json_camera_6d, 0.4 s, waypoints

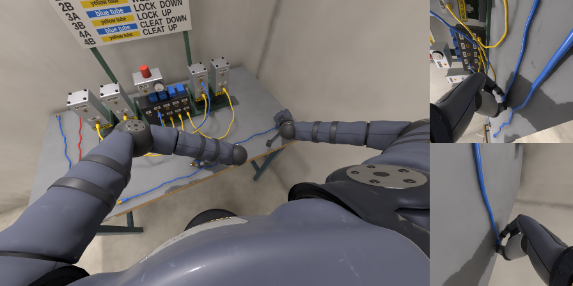R 375 -105 758, 70 7 71, -41 -78 48, 0, tips 15 34 124, 17 56 125, 7 44 66, -10 41 59, -21 39 53. L -83 84 640, -64 62 46, 41 78 -48, 2, tips 15 -34 124, 16 -58 126, 7 -44 67, -10 -41 59, -21 -41 54. Base. Camera 602, 0 -53 -85
{"right": {"position": [0.375, -0.105, 0.758], "rotation": [-0.588, 0.626, 0.512, -0.407, -0.777, 0.481], "gripper": 0.000, "thumb": [0.015, 0.034, 0.124], "index": [0.017, 0.056, 0.125], "middle": [0.007, 0.044, 0.066], "ring": [-0.010, 0.041, 0.059], "little": [-0.021, 0.039, 0.053]}, "left": {"position": [-0.083, 0.084, 0.640], "rotation": [0.650, 0.116, 0.751, 0.413, 0.776, -0.476], "gripper": 0.002, "thumb": [0.015, -0.034, 0.124], "index": [0.016, -0.058, 0.126], "middle": [0.007, -0.044, 0.067], "ring": [-0.010, -0.041, 0.059], "little": [-0.021, -0.041, 0.054]}, "base": [0.000, 0.000, 0.000]}

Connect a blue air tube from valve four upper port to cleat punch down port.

{"right": {"position": [0.374, -0.106, 0.756], "rotation": [-0.588, 0.628, 0.510, -0.411, -0.775, 0.480], "gripper": 0.000, "thumb": [0.016, 0.042, 0.122], "index": [0.017, 0.050, 0.123], "middle": [0.007, 0.044, 0.064], "ring": [-0.011, 0.042, 0.056], "little": [-0.021, 0.041, 0.051]}, "left": {"position": [-0.083, 0.082, 0.638], "rotation": [0.651, 0.118, 0.750, 0.409, 0.778, -0.478], "gripper": 0.000, "thumb": [0.016, -0.042, 0.122], "index": [0.017, -0.050, 0.123], "middle": [0.007, -0.045, 0.064], "ring": [-0.010, -0.042, 0.057], "little": [-0.022, -0.042, 0.051]}, "base": [0.000, 0.000, 0.000]}
